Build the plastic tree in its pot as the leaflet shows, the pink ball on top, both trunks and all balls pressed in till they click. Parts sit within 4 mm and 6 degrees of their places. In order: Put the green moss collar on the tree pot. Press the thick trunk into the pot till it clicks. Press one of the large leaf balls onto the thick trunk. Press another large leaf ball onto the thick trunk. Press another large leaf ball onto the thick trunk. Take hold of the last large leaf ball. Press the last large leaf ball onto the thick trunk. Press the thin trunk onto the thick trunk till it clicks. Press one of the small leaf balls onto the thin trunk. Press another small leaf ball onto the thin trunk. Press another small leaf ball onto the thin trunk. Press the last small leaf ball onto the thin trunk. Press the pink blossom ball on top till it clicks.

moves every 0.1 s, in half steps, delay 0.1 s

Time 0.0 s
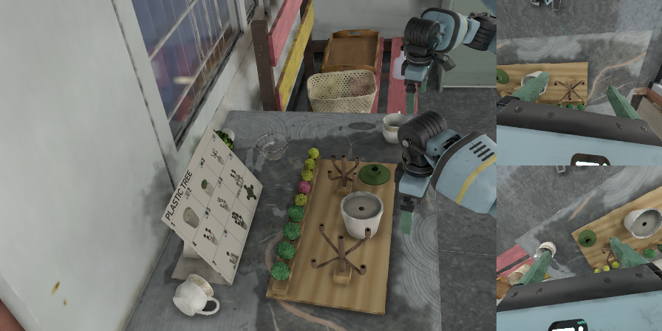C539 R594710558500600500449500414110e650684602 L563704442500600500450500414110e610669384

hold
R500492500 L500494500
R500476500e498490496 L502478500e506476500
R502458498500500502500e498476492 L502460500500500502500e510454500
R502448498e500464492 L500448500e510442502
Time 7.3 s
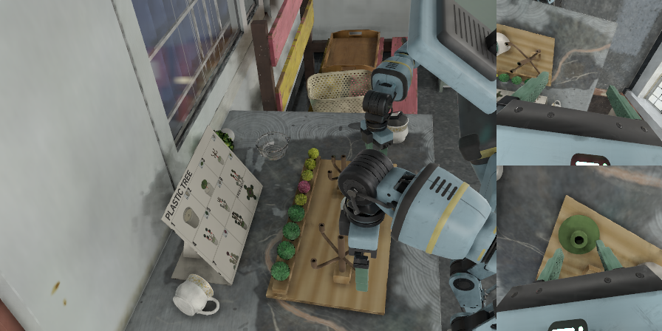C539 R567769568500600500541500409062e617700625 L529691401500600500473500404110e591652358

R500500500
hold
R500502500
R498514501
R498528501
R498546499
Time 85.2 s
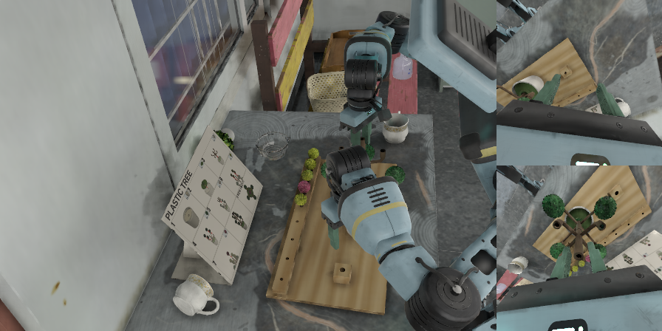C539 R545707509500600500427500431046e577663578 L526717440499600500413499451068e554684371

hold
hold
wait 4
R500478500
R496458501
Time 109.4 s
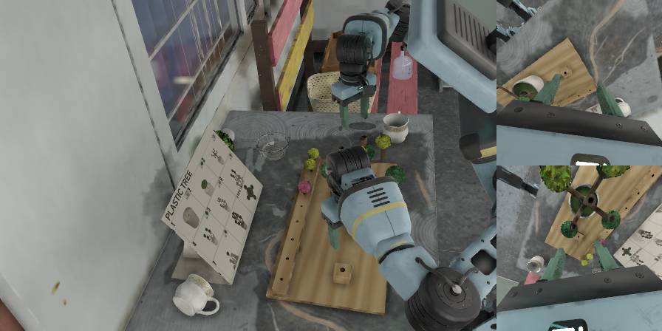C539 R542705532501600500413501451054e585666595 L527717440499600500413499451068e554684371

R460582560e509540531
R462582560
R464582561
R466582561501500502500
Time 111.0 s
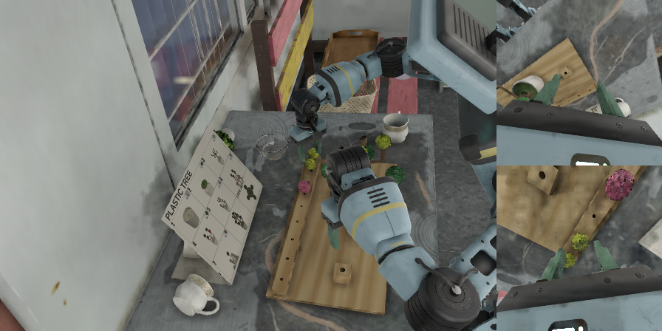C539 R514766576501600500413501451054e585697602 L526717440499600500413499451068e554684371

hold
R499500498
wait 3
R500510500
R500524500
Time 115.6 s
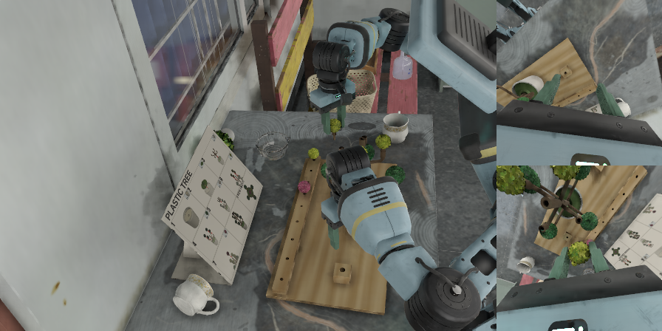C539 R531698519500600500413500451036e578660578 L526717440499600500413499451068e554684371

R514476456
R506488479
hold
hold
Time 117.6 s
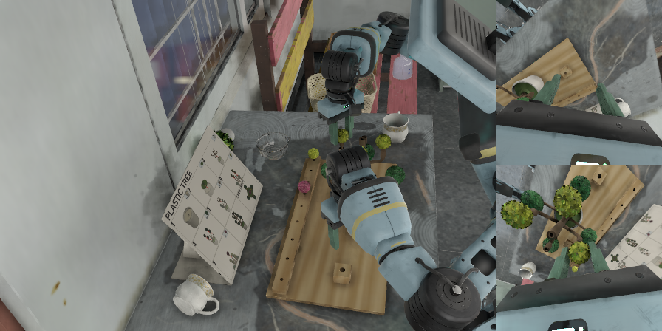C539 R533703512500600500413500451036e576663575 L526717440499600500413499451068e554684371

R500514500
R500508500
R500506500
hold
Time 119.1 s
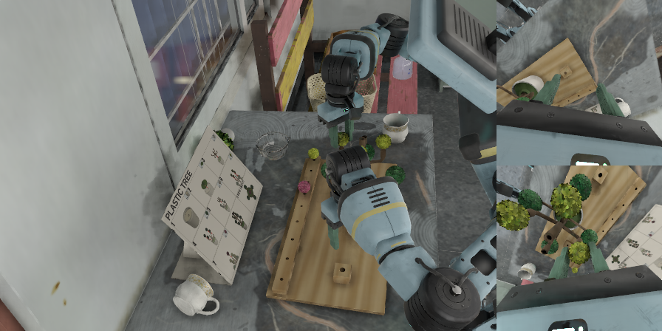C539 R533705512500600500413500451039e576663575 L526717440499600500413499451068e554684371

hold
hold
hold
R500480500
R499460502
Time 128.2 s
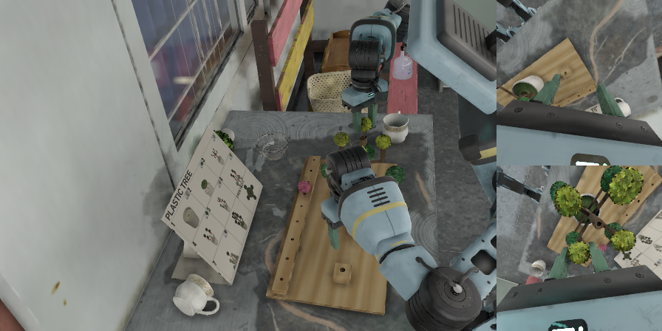C539 R550702522500600500413500451036e584660590 L526717440499600500413499451068e555684371

hold
R500510500
R500518500
R500518500
R500514500
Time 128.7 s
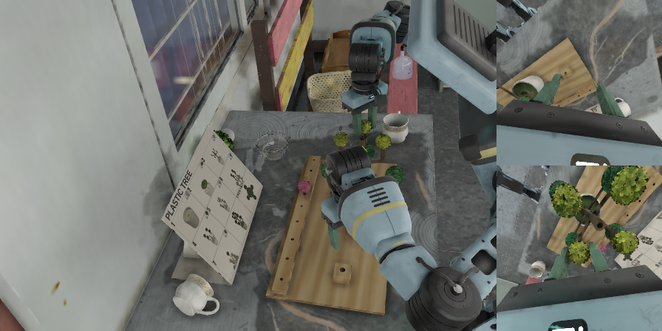C539 R550705522500600500413500451036e584662590 L526717440499600500413499451068e555684371

hold
R500508500
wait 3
R499504498
R501502498
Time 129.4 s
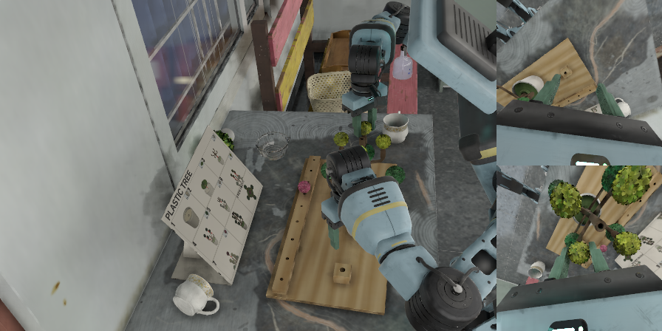C539 R550705522500600500413500451036e584662590 L527717440499600500413499451068e555684371

R502500499
hold
R500500500
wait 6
R500498500
hold
hold
R500498500500500500520
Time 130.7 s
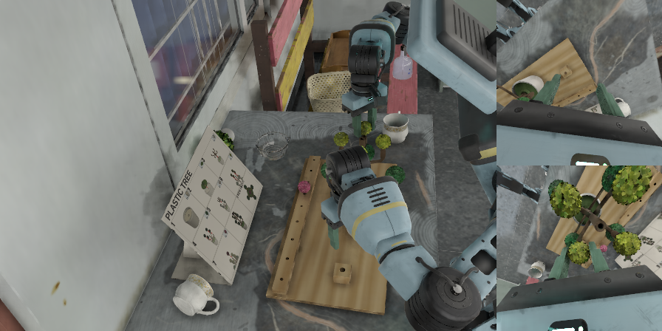C539 R550705522500600500413500451036e584662590 L526717440499600500413499451068e555684371

R500500500
hold
hold
hold
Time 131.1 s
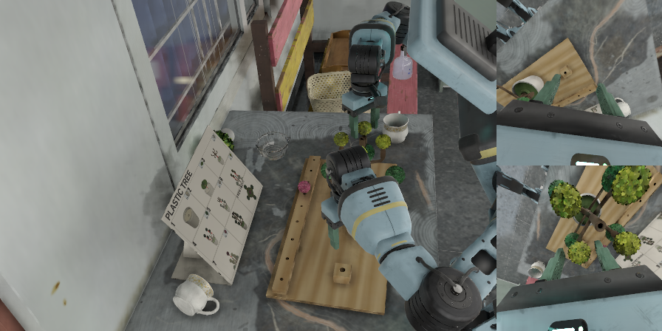C539 R550705522500600500413500451056e584662590 L526717440499600500413499451068e555684371

R500478500
R499458502
R488458514
R476476530
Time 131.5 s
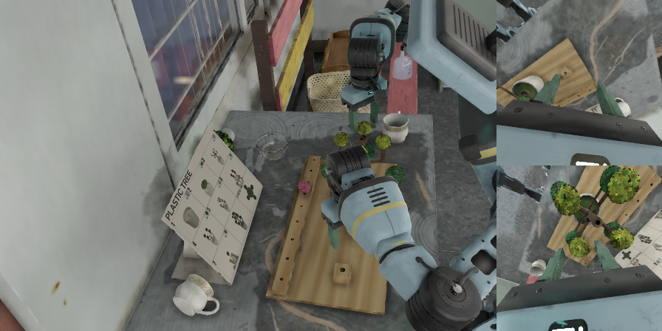C539 R549699523500600500413500451056e584660589 L527717439499600500413499451068e555684371

R461512550e508510520
R451548565
R444566569
R441570568
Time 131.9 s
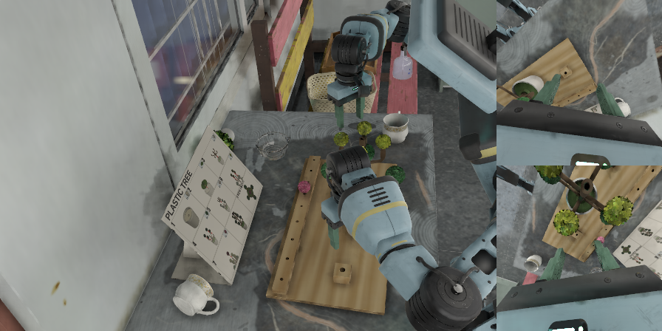C539 R539706535500600500413500451056e585665595 L526717440499600500413499451068e555683371

R440570564
R439574561
R442580549
R447588537
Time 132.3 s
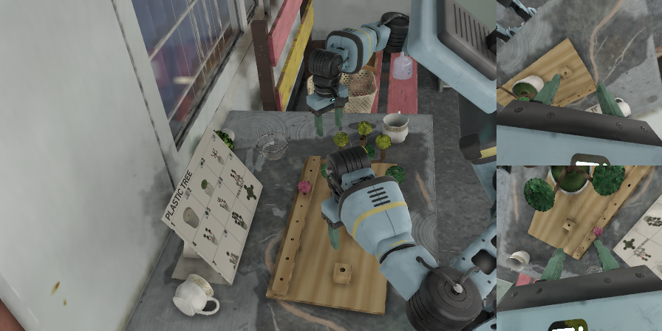C539 R526722548501600499413500451056e584675597 L526717440499600500413499451068e555683371

R451594523e482542489
R453598510
R455600497
R457598490
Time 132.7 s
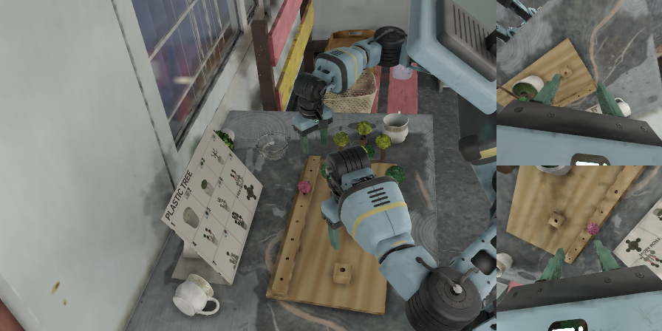C539 R515743550501600500413500451056e579685593 L527717440499600500413499451068e555684371

R460600487
R462596486
R469574488
R479550492
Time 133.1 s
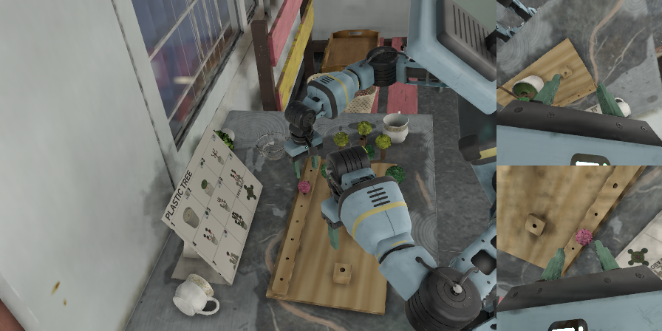C539 R508762548501600500413501451056e574696585 L526717440499600500413499451068e554684371

R490524495
R497510497
R498502501
hold
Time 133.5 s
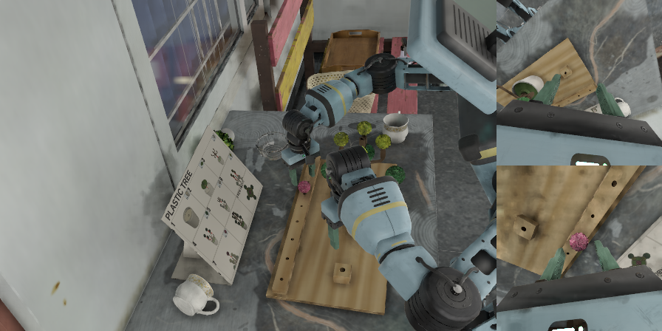C539 R506766548500600500413500451056e573698583 L527717440499600500413499451068e555684371

hold
hold
R500510500
R501524502
R501538502
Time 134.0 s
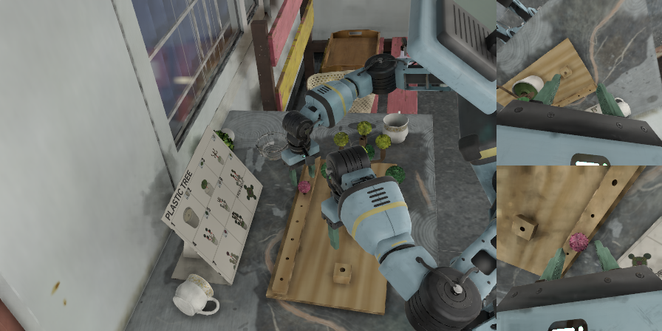C539 R506768548500600500413500451056e573700583 L527717440499600500413499451068e555684371

R501544502
R501540502
R500528500
R500514500
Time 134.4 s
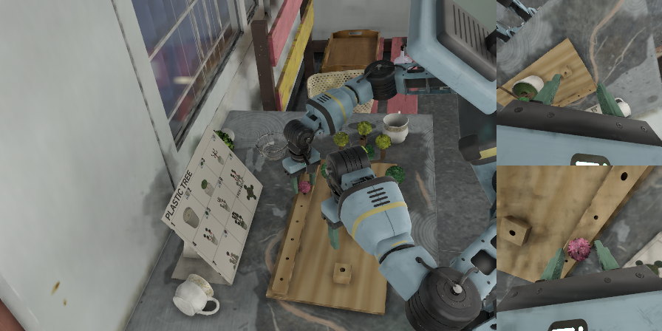C539 R506776548500600500413500451056e573704582 L526717440499600500413499451068e555684371

R502506499
hold
R500500500
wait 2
R500500500500500500471
hold
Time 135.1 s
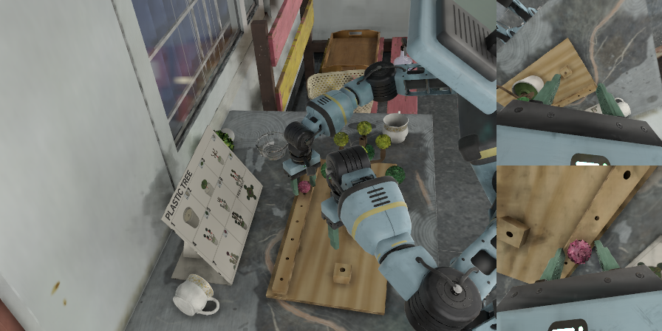C539 R506777548500600500413500451056e574704582 L526717440499600500413499451068e555684371

hold
hold
hold
hold
R500482500
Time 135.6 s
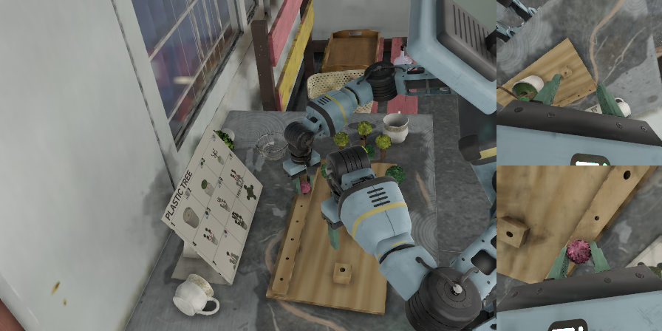C539 R506777548500600500413500451038e574704582 L526717440499600500413499451068e555684371

R502460499
R504436501
R509420501
R515406502e509442522
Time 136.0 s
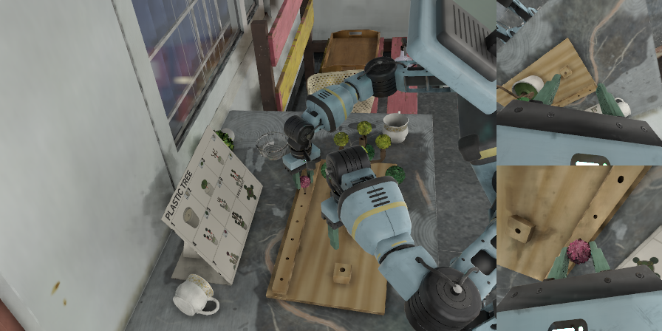C539 R507767549500600500413500451038e574698585 L526717440499600500413499451068e555684371

R523398501
R529396498
R530398497
R528398496
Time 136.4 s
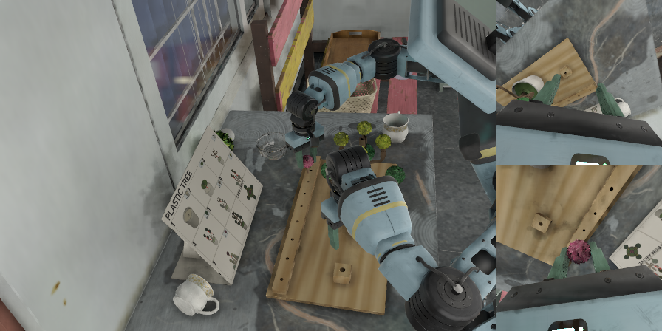C539 R512745548500600500413500451038e578685591 L526717440499600500413499451068e555683371

R527400494
R528400496
R529402498
R531404493
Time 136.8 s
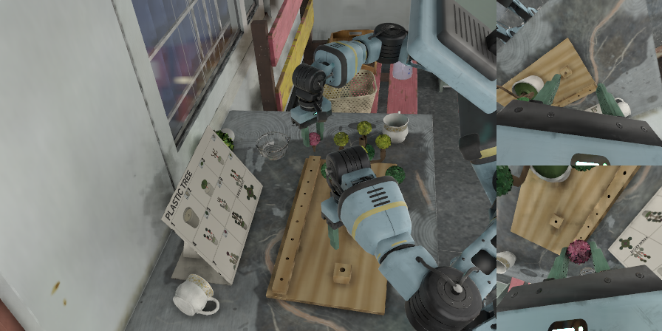C539 R518723548500600500413500451038e581675593 L526717439499600500413499451068e555683371

R533406486
R537410470e512448490
R542418454
R545432436
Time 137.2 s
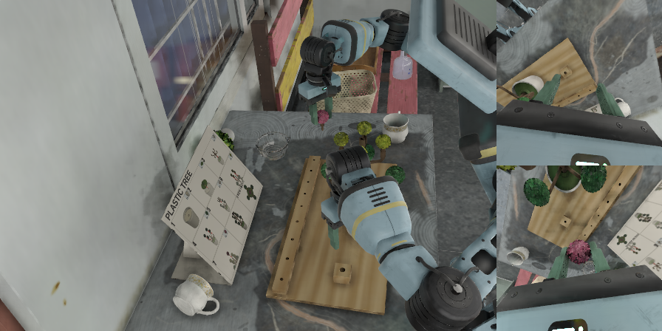C539 R526703543500600500413500451038e583664591 L526717440499600500413499451068e555683371

R547448423
R547458414
R545464409
R545466409
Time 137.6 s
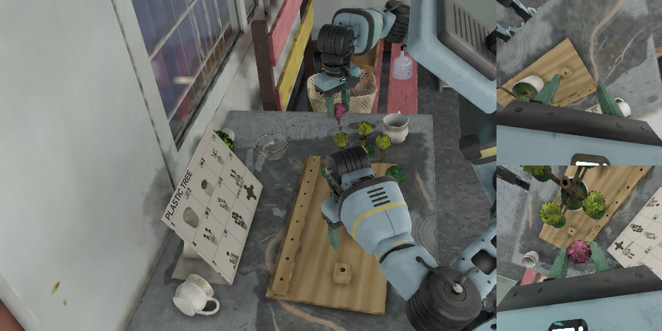C539 R536692527500600500413500451038e582657583 L526717440499600500413499451068e555683371

R541468416
R533474436e498472459
R522484456e499478471
R512492478
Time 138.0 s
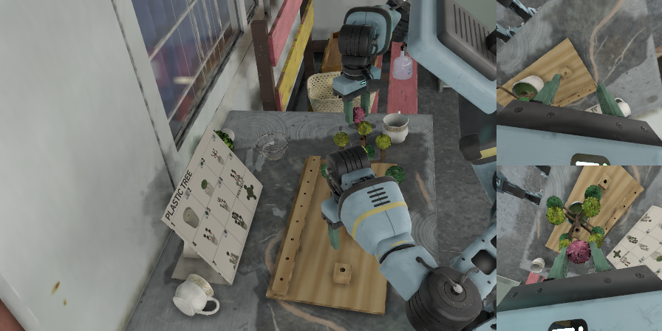C539 R544687512500600500413500451038e581653576 L526717439499600500413499451068e555684371

hold
hold
hold
hold
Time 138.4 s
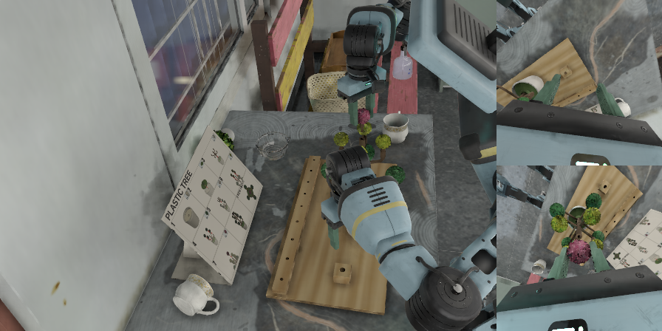C539 R546686509500600500413500451038e581651574 L526717440499600500413499451068e555683371

hold
R501500502
hold
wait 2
R500510500
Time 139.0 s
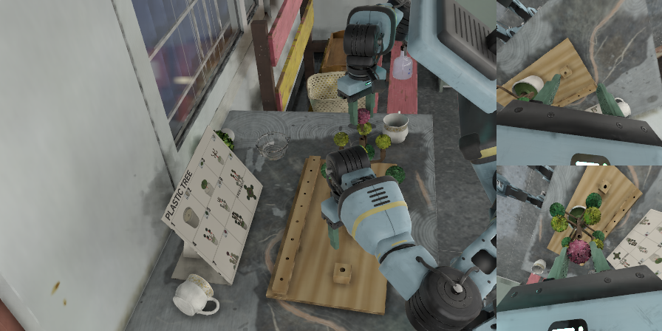C539 R546686509500600500413500451038e581651575 L526717440499600500413499451068e555683371

R501520502
R501526502
R501526502
R502522499
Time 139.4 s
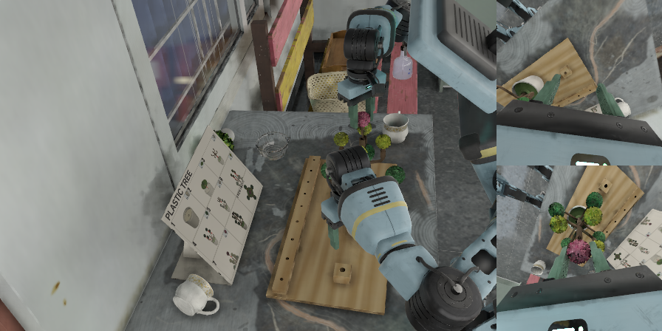C539 R546690509500600500413500451038e580654576 L526717440499600500413499451068e555683371

R499516498
R499510498
hold
hold
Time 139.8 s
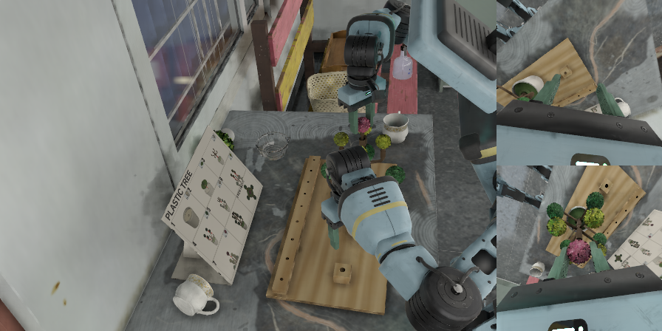C539 R546693509500600500413500451038e580655576 L526717439499600500413499451068e555683371

hold
R502508499
R502518499
R500520500
R500514500
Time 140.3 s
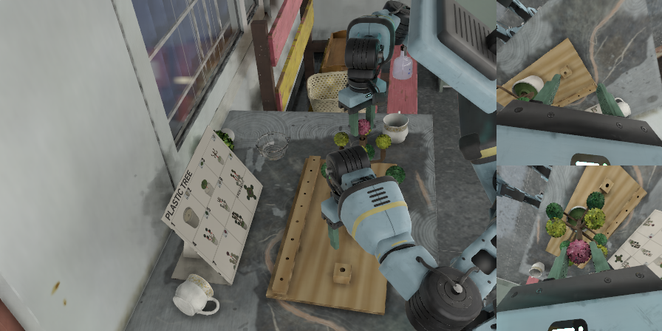C539 R546695509500600500413500451038e580656577 L526717440499600500413499451068e555683371

R502508499
R502508501
hold
R501508502501500498500
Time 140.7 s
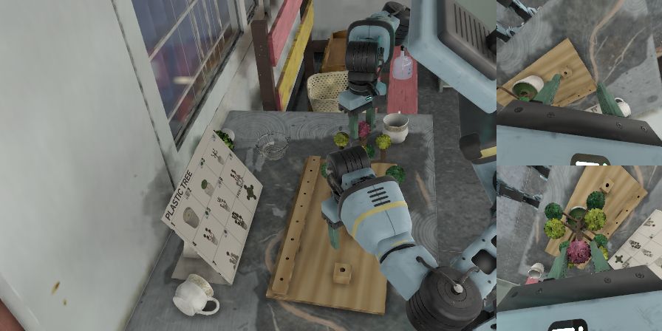C539 R546696509499600500413499451038e580656577 L527717439499600500413499451068e555683371

hold
hold
R501504502
R501500502
R501498502
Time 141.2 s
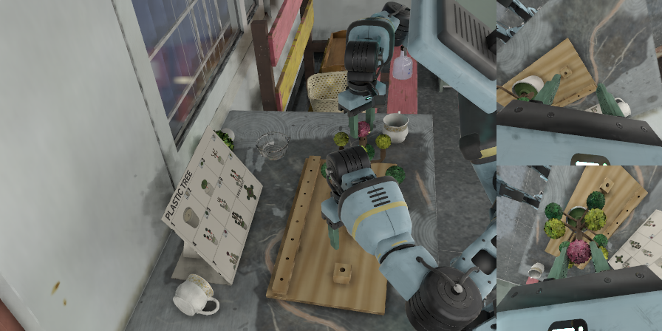C539 R546696509500600500413500451038e579656577 L527717439499600500413499451068e555683371

hold
hold
R503496503
hold
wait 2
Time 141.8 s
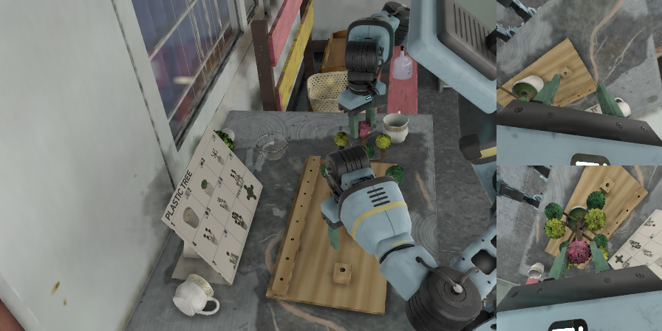C539 R546696509500600500413499451038e580656577 L526717440499600500413499451068e555683371

R500500500
R500504500
R502506501
hold
R501508502
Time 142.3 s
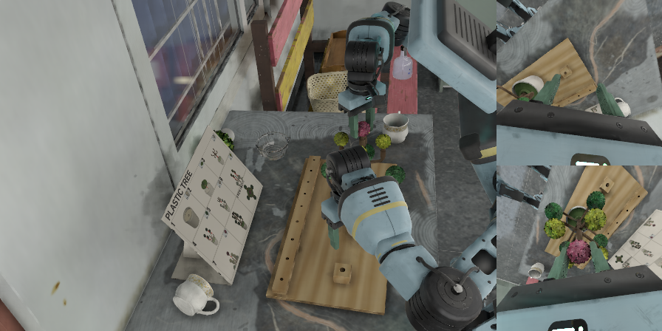C539 R546696509500600500413499451038e580656577 L527717439499600500413499451068e555683371

R501508502
hold
hold
R501508502501500498518
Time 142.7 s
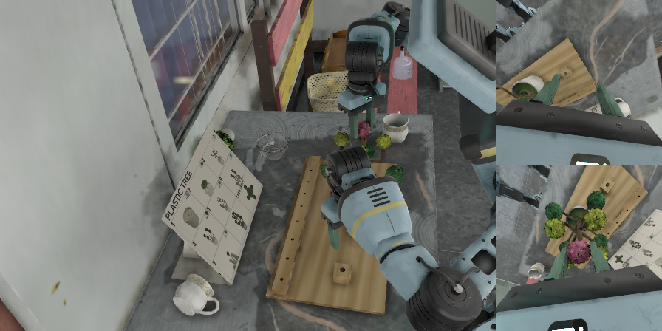C539 R546696509500600500413500451038e580656577 L527717439499600500413499451068e555683371

hold
hold
R502500499500500500500
hold
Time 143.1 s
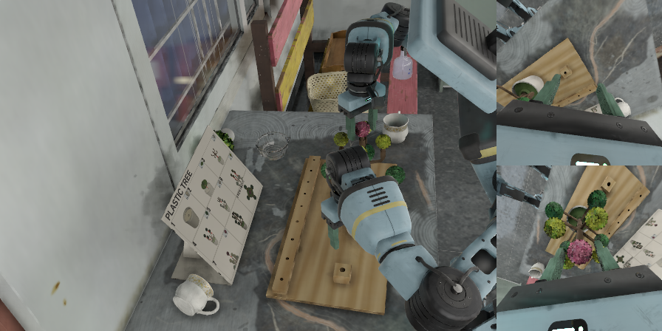C539 R546697510501600500413501451056e579657577 L526717440499600500413499451068e555683371

R500500500
hold
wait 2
R500482500
R501462502
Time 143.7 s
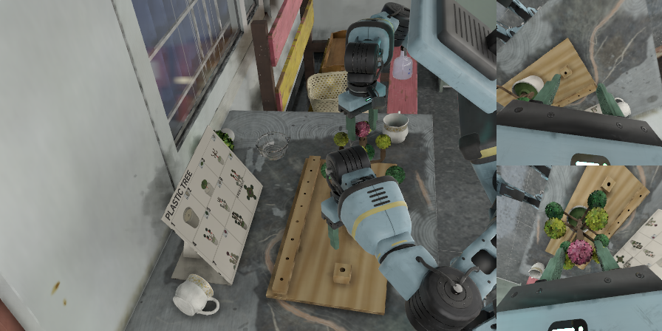C539 R546697510501600500413501451056e580656577 L526717440499600500413499451068e555683371

R505442509
R508436525
R517450555e531478539
R525472582e543488566
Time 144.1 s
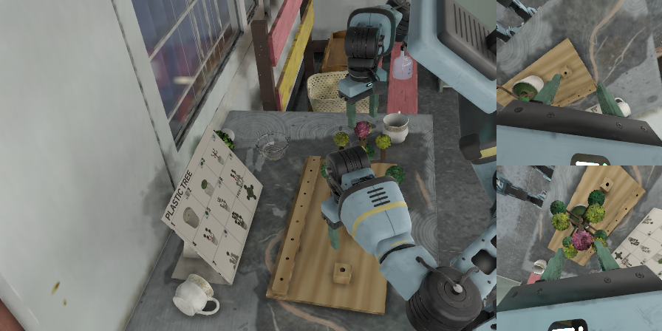C539 R547685513500600500413500451056e584651580 L526717439499600500413499451068e555683371

R529490596e558488579
R530502598e559498578
R532508597e558512579
R532516597e553526578
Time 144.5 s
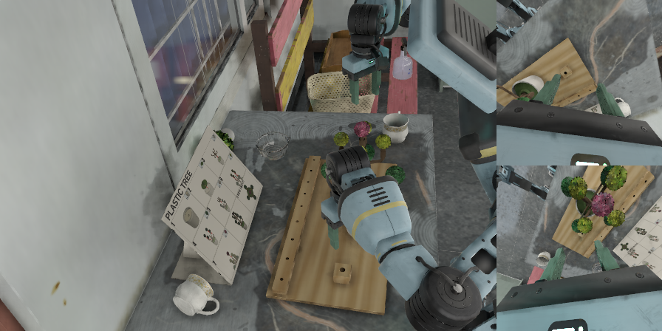C539 R552683531500600500413500451056e592650593 L526717440499600500413499451068e555683371

R530518598e556530573
R530518598e558532568
R532520597e561536563
R532518597e563534556
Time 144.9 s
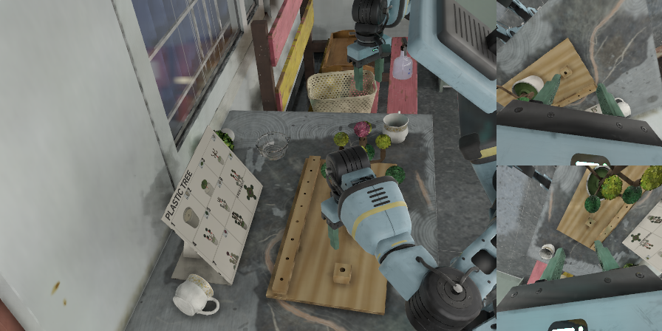C539 R559687555500600500413500451056e608658613 L526717440499600500413499451068e555683371

R529522594e563536550
R527518588e561532542
R521516569
R514510546
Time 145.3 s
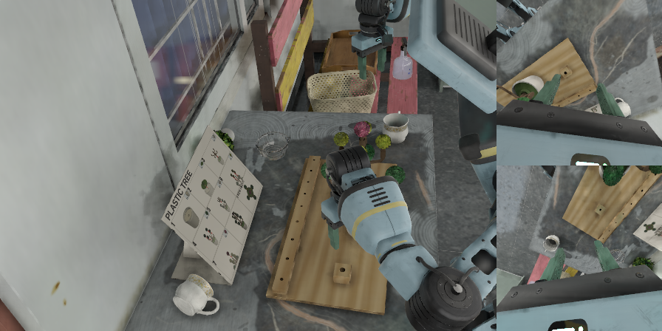C539 R565691575500600500413500451056e620665622 L526717440499600500413499451068e555683371

R506506521
R502502506
hold
hold
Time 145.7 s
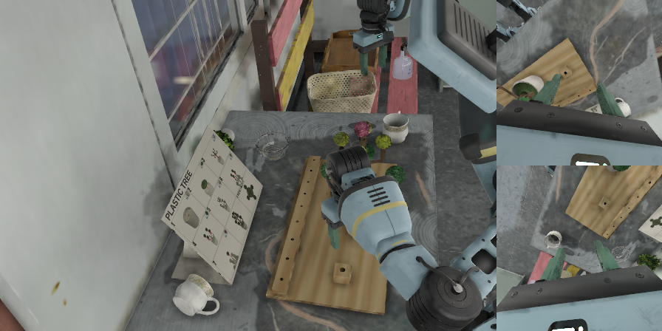C539 R566692579500600500413500451056e622667623 L526717439499600500413499451068e555683371

hold
hold
hold
hold
